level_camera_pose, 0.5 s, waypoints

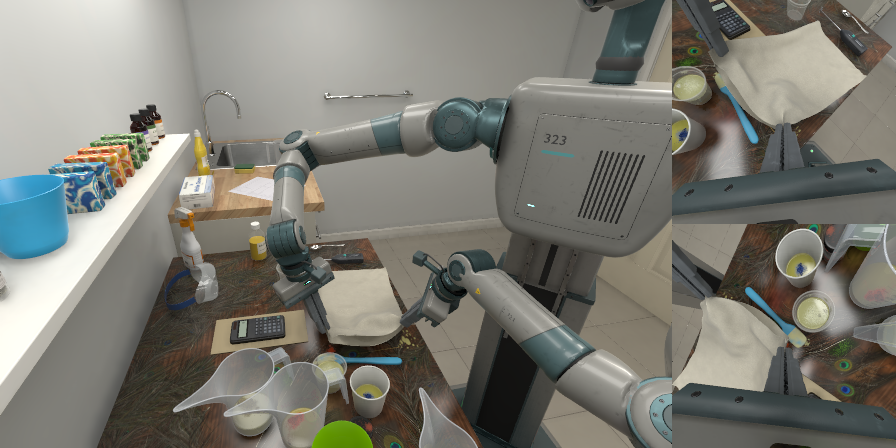R -33 617 640, 28 96 2, -81 25 -53, 2. L 176 617 660, -34 86 37, 42 -22 88, 3. Camera 1508, 0 46 89, 100 0 0
R492654410528596502419525447002 L544654415466586537542478588003

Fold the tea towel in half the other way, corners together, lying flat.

R491643406545589508450532420000 L544643412461579548528460588000
